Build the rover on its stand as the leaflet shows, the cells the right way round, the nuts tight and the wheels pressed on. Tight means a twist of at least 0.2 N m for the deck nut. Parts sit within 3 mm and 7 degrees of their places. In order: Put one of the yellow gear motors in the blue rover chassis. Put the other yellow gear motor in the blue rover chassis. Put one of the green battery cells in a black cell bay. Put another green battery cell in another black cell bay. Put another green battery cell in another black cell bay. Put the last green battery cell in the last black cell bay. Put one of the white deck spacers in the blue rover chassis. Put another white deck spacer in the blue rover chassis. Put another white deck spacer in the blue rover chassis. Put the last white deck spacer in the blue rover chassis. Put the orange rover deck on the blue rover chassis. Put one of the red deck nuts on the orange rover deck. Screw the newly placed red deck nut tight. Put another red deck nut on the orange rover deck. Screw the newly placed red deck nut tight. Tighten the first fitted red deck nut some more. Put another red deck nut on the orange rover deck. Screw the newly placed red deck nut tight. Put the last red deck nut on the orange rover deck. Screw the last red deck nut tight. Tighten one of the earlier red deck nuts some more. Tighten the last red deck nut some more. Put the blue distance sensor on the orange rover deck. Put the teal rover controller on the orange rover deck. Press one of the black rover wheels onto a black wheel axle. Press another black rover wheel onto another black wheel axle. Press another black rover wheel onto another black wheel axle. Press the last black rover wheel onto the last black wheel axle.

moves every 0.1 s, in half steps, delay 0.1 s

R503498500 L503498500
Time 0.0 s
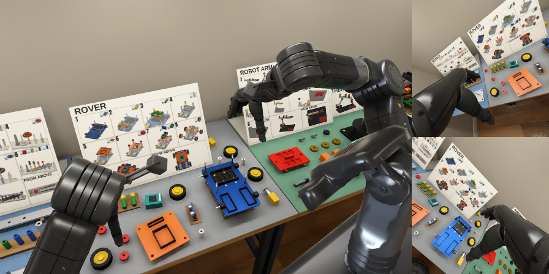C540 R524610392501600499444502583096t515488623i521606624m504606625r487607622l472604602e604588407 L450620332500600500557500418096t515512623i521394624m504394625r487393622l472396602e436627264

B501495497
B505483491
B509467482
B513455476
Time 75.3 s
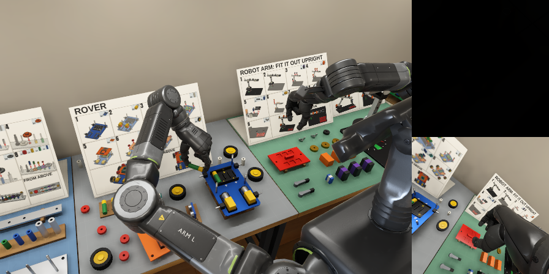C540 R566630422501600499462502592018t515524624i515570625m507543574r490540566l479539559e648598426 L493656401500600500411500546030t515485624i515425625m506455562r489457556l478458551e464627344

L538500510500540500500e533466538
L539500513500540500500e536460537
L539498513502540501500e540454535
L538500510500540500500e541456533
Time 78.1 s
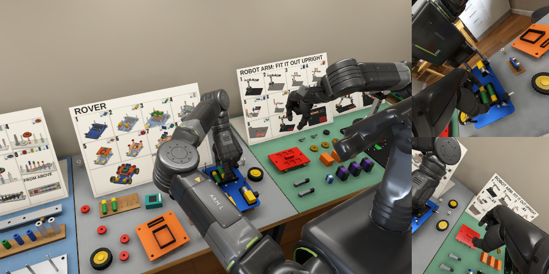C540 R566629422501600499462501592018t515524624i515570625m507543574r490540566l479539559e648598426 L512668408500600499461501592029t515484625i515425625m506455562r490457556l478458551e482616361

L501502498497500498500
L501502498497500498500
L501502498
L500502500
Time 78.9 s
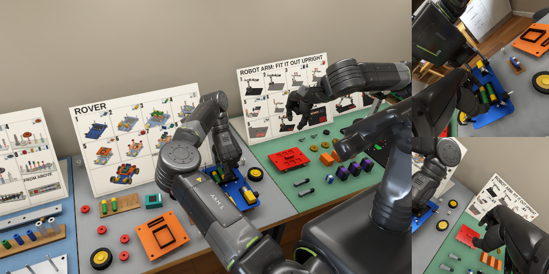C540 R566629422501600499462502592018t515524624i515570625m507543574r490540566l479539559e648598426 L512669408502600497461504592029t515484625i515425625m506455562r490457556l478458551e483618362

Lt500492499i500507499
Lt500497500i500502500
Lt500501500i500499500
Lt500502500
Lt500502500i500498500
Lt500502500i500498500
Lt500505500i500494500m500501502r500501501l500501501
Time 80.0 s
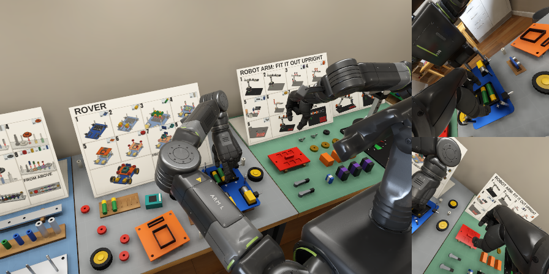C540 R566629422501600499462502592018t515524624i515570625m507543574r490540566l479539559e648598426 L512669408502600497461504592039t515491625i515417625m506456567r490457559l478458554e483618362

Lm500501505
Lm500501504l500500502
Lr500500502
hold
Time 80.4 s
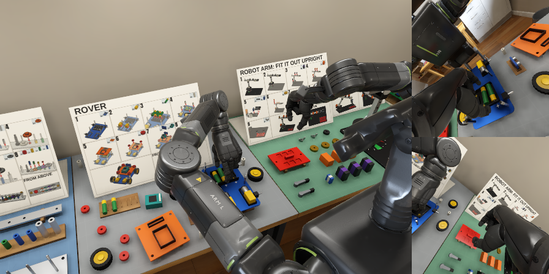C540 R566629422501600499462502592018t515524624i515570625m507543574r490540566l479539559e648598426 L512669408502600497461504592039t515491625i515416625m506457574r490459565l478460558e483618362

Ll501500501
hold
L499496497l501501501
L499492497502500501500
L500484496503502502500
L500482496503502502500
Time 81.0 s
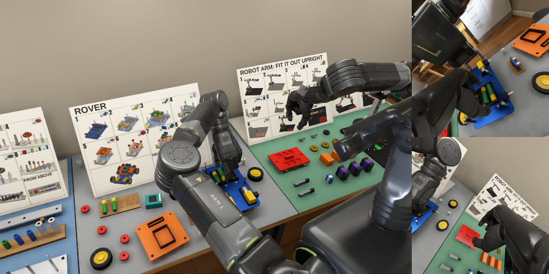C540 R566629422501600499462502592018t515524624i515570625m507543574r490540566l479539559e648598426 L512668408501600497461503592039t515491625i515416625m506457574r490460566l479461560e483618362

L500486496503500502500
L499492497
Le503492499
hold
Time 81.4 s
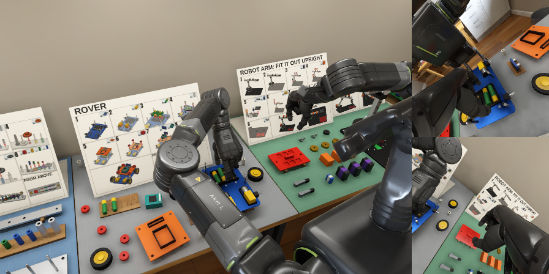C540 R566629422501600499462501592018t515524624i515570625m507543574r490540566l479539559e648598426 L512666408500600499462501592039t515491625i515416625m506457574r490460566l479461560e482616362

hold
hold
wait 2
Lt500496500i500506500
Lt500490500i500512500
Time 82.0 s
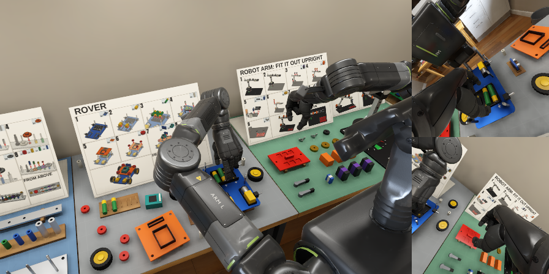C540 R566629422501600499462502592018t515524624i515570625m507543574r490540566l479539559e648598426 L512666408500600499461501592039t515491625i515416625m506457574r490460566l479461560e482615361

Lt500490500i500512500
Lt500490500i500512500
Lt500490500i500505500
Lt500490500i500505500
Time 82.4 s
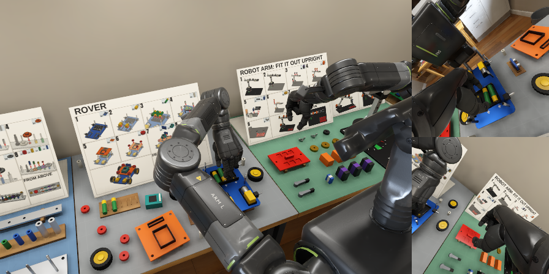C540 R566629422501600499462502592018t515524624i515570625m507543574r490540566l479539559e648598426 L512666408500600499461501592021t515480625i515430625m506457574r490460566l479461560e482615361

Lt500496500i500504500
Lt500499499i500502500
Lt501495499i501506499m500500499r500500499l500500499
Lt500498500i499501500m500499500r501500500l500499500
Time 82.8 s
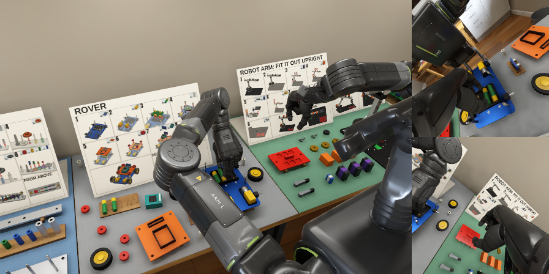C540 R566629422501600499462502592018t515524624i515570625m507543574r490540566l479539559e648598426 L512666408500600499461501592013t515473624i515434625m506457574r490460566l479461560e482615361

Lt500495499i500505499r500500499l500500499
Lt501491498i501509498m500500497r500500497l500499498
Lt500501500i500499500m500500501r499500500l500500501
Lm500500501r500500501l500500501
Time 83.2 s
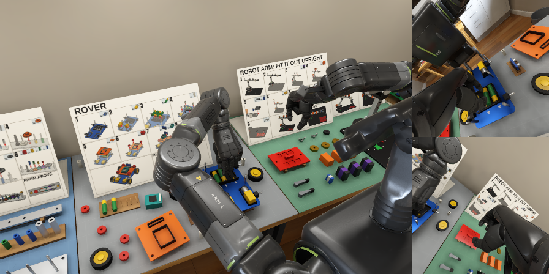C540 R566629422501600499462502592018t515524624i515570625m507543574r490540566l479539559e648598426 L512666408500600499461501592002t516466623i516441624m506456572r490460564l479460558e482615361

hold
hold
hold
L499500497
L499502497
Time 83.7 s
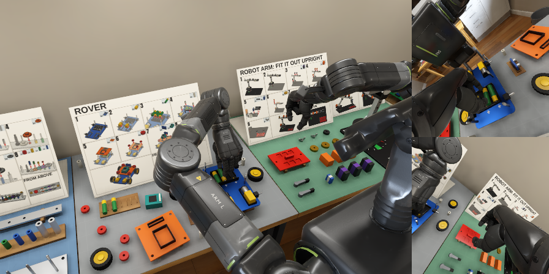C540 R566629422501600499462502592018t515524624i515570625m507543574r490540566l479539559e648598426 L512666408500600499461501592010t515471624i515436625m506456574r490460566l478461560e482615361

L501504498
L501504498
L501506498
L501508498
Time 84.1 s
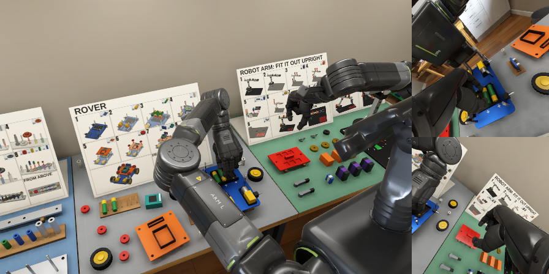C540 R566629422501600499462501592018t515524624i515570625m507543574r490540566l479539559e648598426 L512667408500600499461501592010t515471624i515436625m506456574r490460566l478461560e482615362

L501510498
L499508497
L499508497t499500500
L499508497t498499500
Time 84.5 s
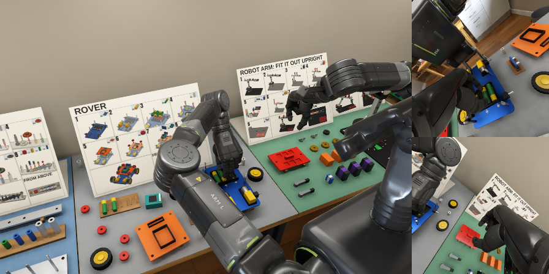C540 R566629422501600499462502592018t515524624i515570625m507543574r490540566l479539559e648598426 L512669408500600499461501592011t516472624i515436625m506456574r490460566l478461560e482616362

L501508498
L501508498
L502508497
hold
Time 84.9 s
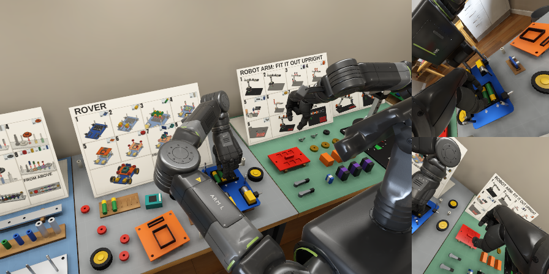C540 R566629422501600499462501592018t515524624i515570625m507543574r490540566l479539559e648598426 L512669408500600499461501592011t516472624i515436625m506456574r490460566l478461560e482617362

Li499499501
Lt498498500
hold
Lt498497500
L501504498t498503499i499492500
L501498498t498510499i499484500
L499486497t498518499i499476499
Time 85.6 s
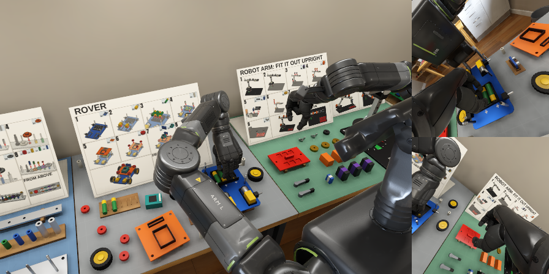C540 R566629422501600499462502592018t515524624i515570625m507543574r490540566l479539559e648598426 L512669408500600499461501592011t515472625i515436625m506456574r490460566l478461560e482617362

L495468497t499523499i500471498
L490454494503494499500t501513500i500488499
L485450490503484499500t502505500i501500500e487472483
L480454487500474500500
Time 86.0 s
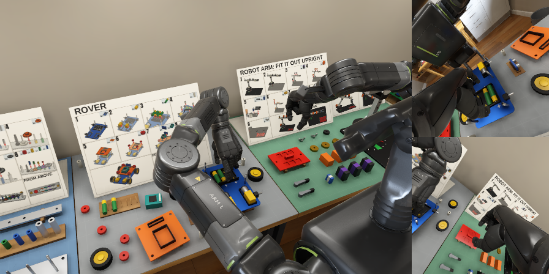C540 R566629422500600499462502592018t515524624i515570625m507543574r490540566l479539559e648598426 L512665408500600499461501592046t513493624i515408624m506456574r490460566l478461560e482615361

L474460488500466500500t501498500i500504501
L469466490500460500500i500502501
L465474487500460500500
L466484486500460500500e470490465
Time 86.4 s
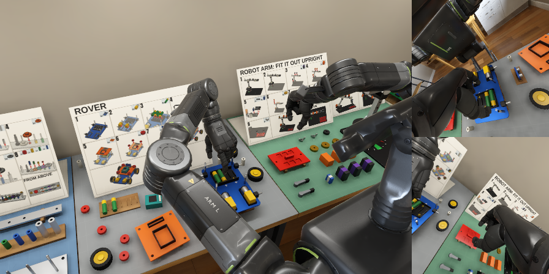C540 R566629422500600499462501592018t515524624i515570625m507543574r490540566l479539559e648598426 L507657406500600500442500581042t515492624i515414625m506456574r490460566l478461560e477611355

L465492487500460500500
L465496487500460500500
L465498487500460500500
L465498487500460500500
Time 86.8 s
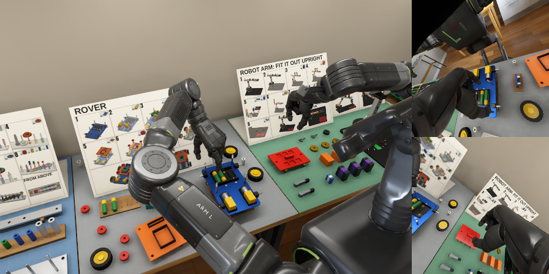C540 R566629422501600499462501592018t515524624i515570625m507543574r490540566l479539559e648598426 L500655404500600500422500563041t515492624i515415626m506456574r490460566l479461560e471610348

L467498488500460500500
L468498487501460498500e473498457
L468500487503460499500
L468498487502460501500
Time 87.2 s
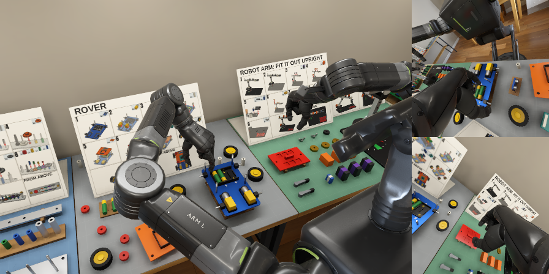C540 R566629422501600499462502592018t515524624i515570625m507543574r490540566l479539559e648598426 L494655402500600500408501539041t515492624i515415626m506456574r490460566l478461560e465611340

L466496486500460500500
L465494487500460500500
L464496489500460500500
L464496489500460500500e483498456
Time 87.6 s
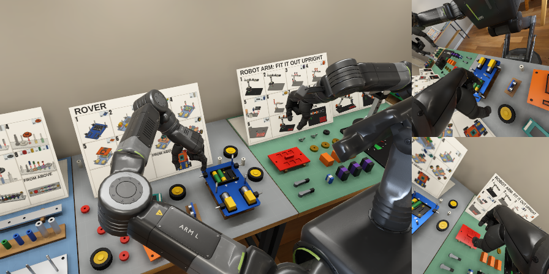C540 R566629422501600499462502592018t515524624i515570625m507543574r490540566l479539559e648598426 L487655400500600500401500513041t515492624i515415626m506456574r490460566l479461560e460611331

L465496487500460500500
L466496486500460500500
L469498485500460500500
L466498486500460500500
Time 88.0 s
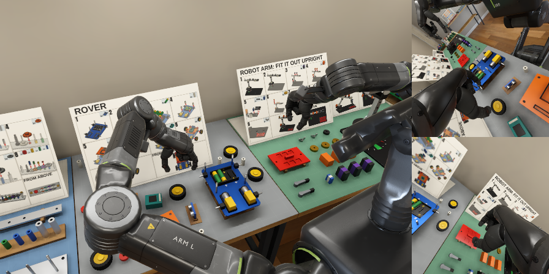C540 R565629422501600499462502592018t515524624i515570625m507543574r490540566l479539559e648598426 L480654398500600500401500486041t515492624i515415626m506456574r490460566l479461560e457611322

L466498486502460501500e490500453
L471498489502468501500
L487498494500482500500
hold
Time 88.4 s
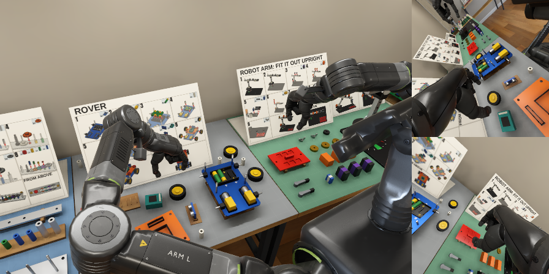C540 R565629421501600499462501592018t515524624i515570625m507543574r490540566l479539559e648598426 L473654396500600501408500460041t515492624i515415626m506456574r490460566l479461560e455611313

hold
L503498499
hold
hold
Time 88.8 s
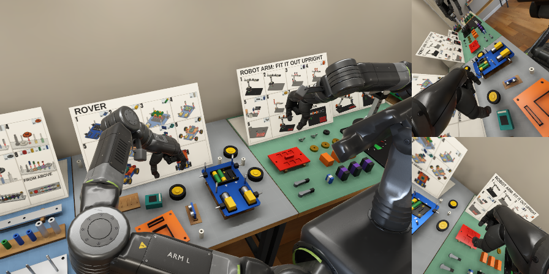C540 R565629422501600499462502592018t515524624i515570625m507543574r490540566l479539559e648598426 L472655396500600500409500458041t515492624i515415626m506456574r490460566l479461560e455611312

hold
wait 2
L492498495502486501500
L478500490502470501500
L466502486500460500500
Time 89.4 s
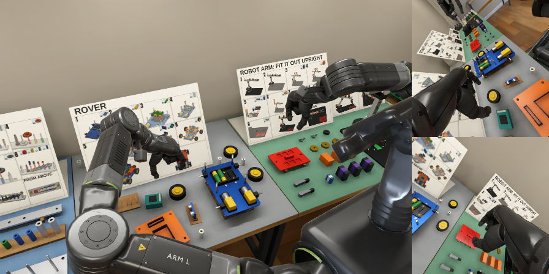C540 R565629422501600499462502592018t515524624i515570625m507543574r490540566l479539559e648598426 L471655396500600501412500453041t515492624i515415626m506456574r490460566l479461560e454611312

L464506486500458500500e496500462
L462506490500460500500
L460506489500460500500
L461504487500460500500
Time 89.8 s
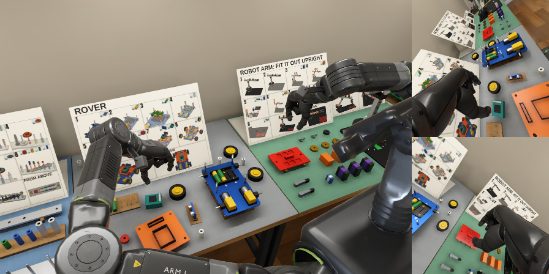C540 R565629421501600499462501592018t515524624i515570625m507543574r490540566l479539559e648598426 L464656393500600500428500431041t515492624i515415626m506456574r490460566l479461560e453612303

L459502486500460500500
L461502487502460501500
L461504487502460501500
L461504487500460500500e503500466
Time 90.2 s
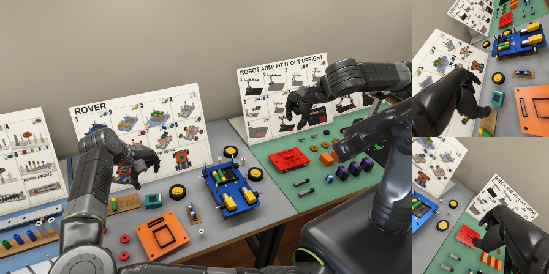C540 R565629421501600499462502592018t515524624i515570625m507543574r490540566l479539559e648598426 L455657391500600501449501414041t515492624i515415626m506456574r490460566l479461560e453614296

L459504486500460500500
L459504486500460500500
L462504485499460502500
L463504488499460502500
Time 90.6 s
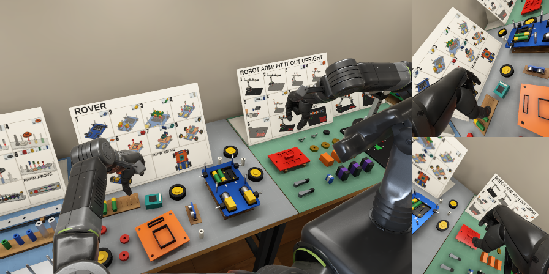C540 R565629421501600499462502592018t515524624i515570625m507543574r490540566l479539559e648598426 L446659389500600501475501403041t515492624i515415626m506456574r490460566l479461560e453614290

L463506488499460502500
L460514491502460501500
L457520494502460501500
L452530500500460500500
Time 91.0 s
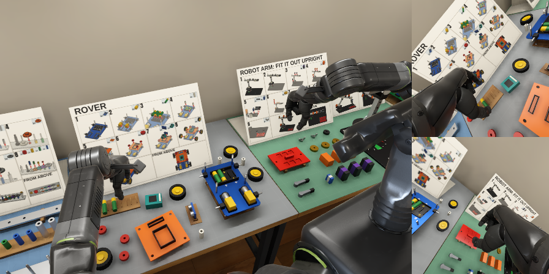C540 R565629421501600499462502592018t515524624i515570625m507543574r490540566l479539559e648598426 L438661387500600501502501400041t515492624i515415626m506456574r490460566l479461560e454616286

L452536505500460500500
L457542508500462500500e495514516
L464542508501466503500
L477544507499478502500
